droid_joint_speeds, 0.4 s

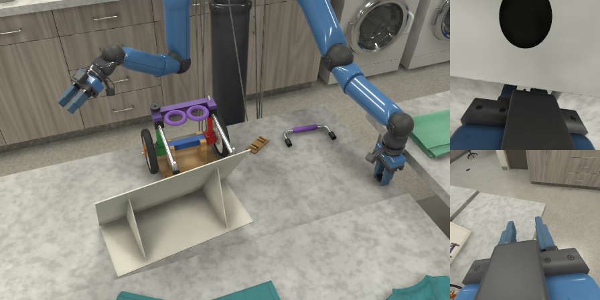R joints 47 -4 129 -1 -60 0, 412 -580 210, 61 -67 -42, -74 -67 0, 40. L joints 20 46 42 0 -88 84, 646 420 19, 0 0 -100, 97 24 0, 29. Torso joints 635. Base. Camera 1582 -189 1062, -73 7 -68, 10 100 0

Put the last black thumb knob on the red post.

[0.00, 0.00, 0.00, 0.00, 0.00, 0.00, 0.57, 0.00, -0.03, 0.28, 0.00, -0.25, 0.00, 0.74, 0.000, 0.000, 0.000, 0.000]
